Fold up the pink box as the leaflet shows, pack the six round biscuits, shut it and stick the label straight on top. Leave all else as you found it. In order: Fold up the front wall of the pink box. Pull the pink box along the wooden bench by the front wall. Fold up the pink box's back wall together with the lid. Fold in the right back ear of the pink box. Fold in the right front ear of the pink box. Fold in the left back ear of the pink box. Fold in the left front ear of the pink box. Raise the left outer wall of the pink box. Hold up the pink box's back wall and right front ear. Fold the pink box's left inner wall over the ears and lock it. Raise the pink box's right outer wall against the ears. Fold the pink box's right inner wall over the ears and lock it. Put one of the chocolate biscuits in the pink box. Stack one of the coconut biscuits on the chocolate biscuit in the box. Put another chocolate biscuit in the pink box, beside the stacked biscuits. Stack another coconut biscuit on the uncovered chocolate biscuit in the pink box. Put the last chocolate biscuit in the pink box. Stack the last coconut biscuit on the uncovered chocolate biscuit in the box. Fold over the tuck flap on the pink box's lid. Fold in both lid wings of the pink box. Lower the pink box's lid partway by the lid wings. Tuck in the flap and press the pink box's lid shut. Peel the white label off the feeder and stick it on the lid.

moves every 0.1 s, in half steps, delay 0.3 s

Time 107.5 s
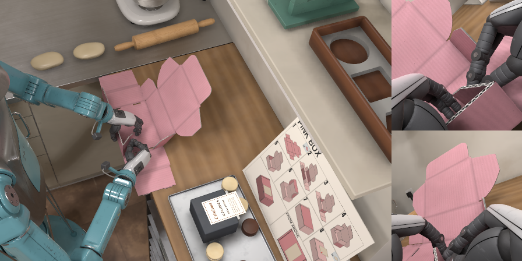C555 R468843476467535588592492538000t513545623i521551625m504550624e437823358 L462849488500600500407500463061t515492624i520417625m504417625e382828517

R516500477
R514500472i496486493
R510500469m500493496
R508502464i499484492
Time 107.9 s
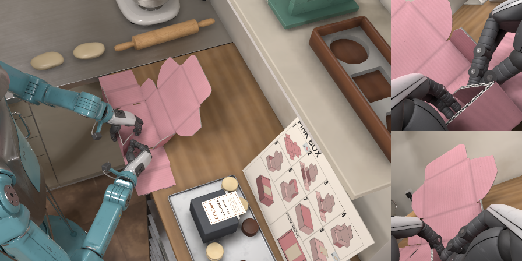C555 R470843474467535588592492538000t513547622i522549625m504550625e438821355 L462849488500600500407500463061t515492624i520417625m504417625e382828517

R504502465
R499500472
R496500482
R500500491
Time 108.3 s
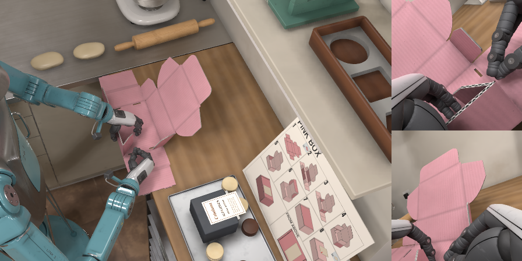C555 R472843467467535588592492538000t512547622i520549625m503550625e440817349 L462849488500600500407500463061t515492624i520417625m504417625e382828517

hold
hold
R510490493492500497500t506515493i500488494m501496497 L497504499t500493500i501505500m501502500
R519480487482502495500t504497500i501506501m500509501e515482489 L492494497
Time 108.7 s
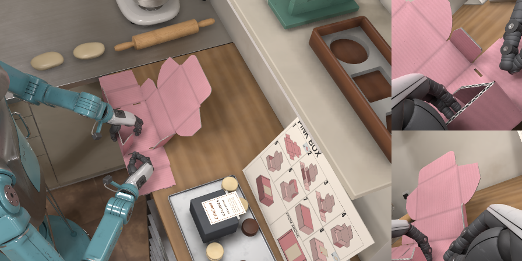C555 R471843464467535588592492538000t512547622i520549625m503550625e439816347 L462849488500600500407500463061t515492624i520417625m504417625e382828517

R525472487477502493500t503477502i501523501m499524502 L479486492
R522468490476502491500t503469503i501527501m500523502 L467476489t500493499i500505500m500503500
R517464495474502492500t501471502i500522500m501515500 L462460493t501493499i500505500m500504500
R513462501475502493500i500512499m501510499 L464444498t501492499i500505500m500505500
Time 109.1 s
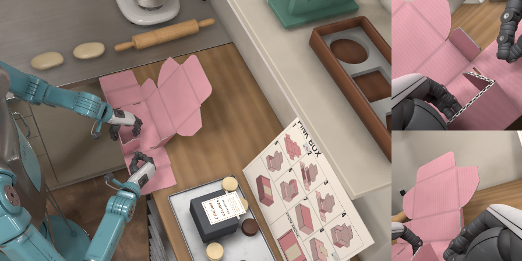C555 R475839462470547583592493538011t515537623i521561626m503565626e442813345 L459847487498600499407498463051t515486625i521421625m504419625e382828517

R513462505477500493500 L475432509t500503500i500497500m500500501
R511462510477500493500t500498500 L485428520498498501500
R506464515475502493500i500501500 L490438542488494499500
R502464519475502493500 L488454562477488497500
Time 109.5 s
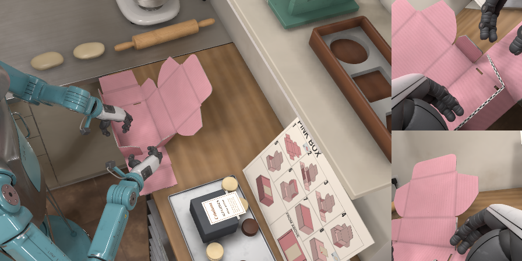C555 R478832462473560575592494538048t515515624i521578625m504578625e447809346 L453837487498600499407498463041t516480624i521425625m504423625e382827517

R500466524476502491500 L488470577470486496500
R497468528476502491500 L489478579467484495500e458500534
R496474530477502493500 L492484580469484494500
R495476533477502493500 L493488582469484494500
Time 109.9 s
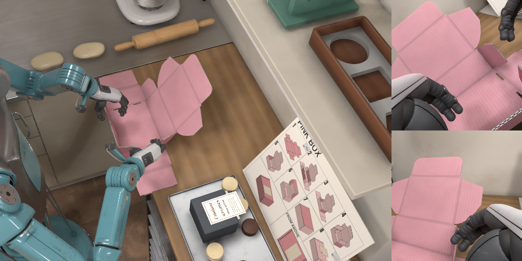C555 R479825465478573564593495538050t515514625i521579625m504579625e454806354 L451827498501599485410495457050t515485624i521421625m504421626e380826522

R492482536475500493500 L493494582469484494500
R491486539475502493500 L494498581469484494500
R489494540477502493500 L497502582470484496500
R489500540476502491500 L500506583470484496500
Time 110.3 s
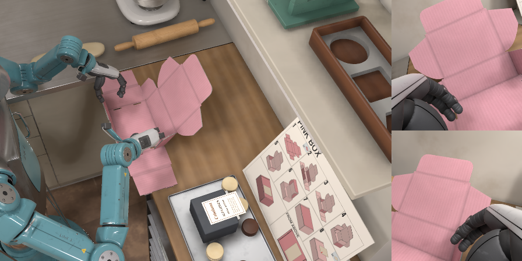C555 R478821471483584551593496537050t515514625i521579625m504579625e461804367 L449824514508592463415487449050t515485624i521421625m504421626e371826527

R488506538474502492500 L503510582469484494500
R490510537474502492500 L505516581469484494500
R491518535477500493500 L509522579469484494500
R490524531477500493500 L514526577470484496500
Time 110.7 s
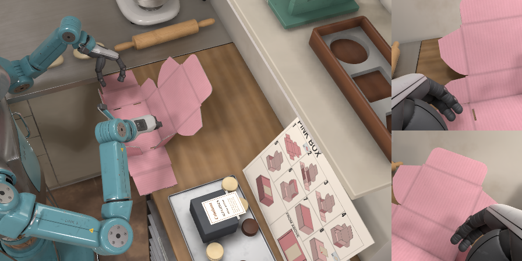C555 R476821479489593536593497536050t515514625i521579625m504579625e464801383 L449824531517581444420478444050t515485624i521421625m504421626e367826529

R491526528477502493500 L520532570470484496500
R492528526477502493500 L528538562469484494500
R494532522479502492500 L537546549469484494500
R495534519482502493500 L548552534472484495500
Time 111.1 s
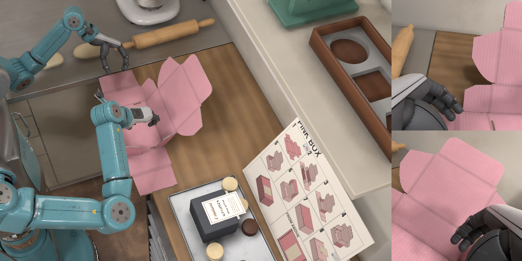C555 R474826485494598519593499536050t515514625i521579625m504579625e464798396 L452829546526566430426467442050t515485624i521421625m504421626e368825530

R496534515 L553550507483490497500
R497534512497500499500 L555544482
R499536507 L553534457
R498536505 L547524444
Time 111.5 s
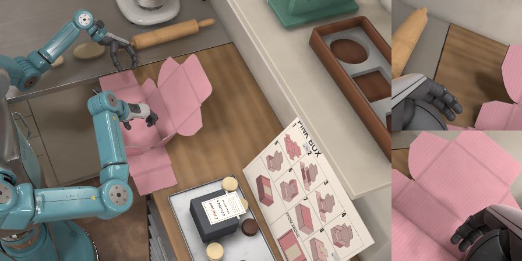C555 R473832488499600507594499535050t515514625i521579625m504579625e461798404 L461838553536550421430459442050t515485624i521421625m504421626e375824530

R498538505 L542516436
R500538504e494510501 L535506436
R501538502 L521502458
R500534500 L506500484
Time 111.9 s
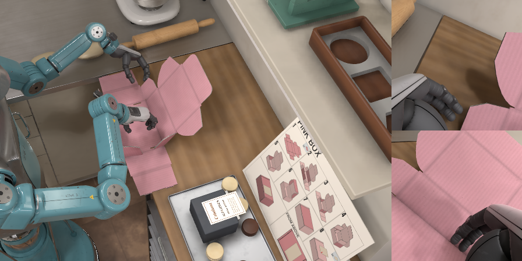C555 R473840490499600507594499535050t515514625i521579625m504579625e459801405 L472844543536550421430459442050t515485624i521421625m504421626e380825524

R500522500
hold
R500502500
hold
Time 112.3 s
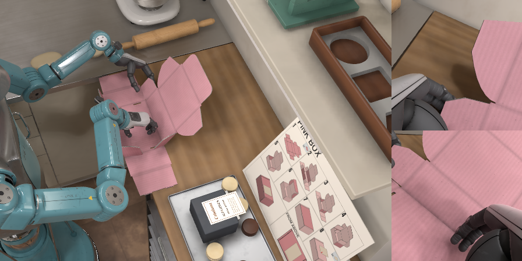C555 R473847490499600507594499535050t515514625i521579625m504579625e458803405 L474844537536550421430459442050t515485624i521421625m504421626e381826521

hold
hold
hold
R498498501
hold
